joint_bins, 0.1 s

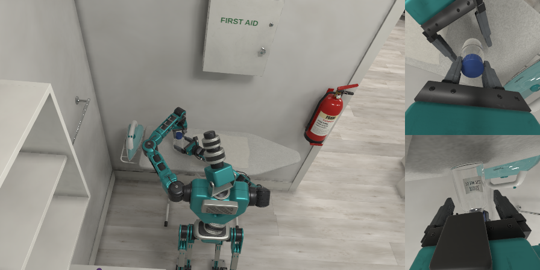R joints 45 -6 -58 78 -163 33 18, 538 228 955, 60 76 -25, -78 62 0, 94. L joints 96 37 -85 72 -88 99 -130, 551 245 1014, 0 0 -100, -26 97 0, 46. Torso joints 177. Camera -798 196 2576, 66 -5 -75, 2 -100 9

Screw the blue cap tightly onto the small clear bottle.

130 124 128 120 129 124 127 255 128 129 129 129 127 128 94 98 128
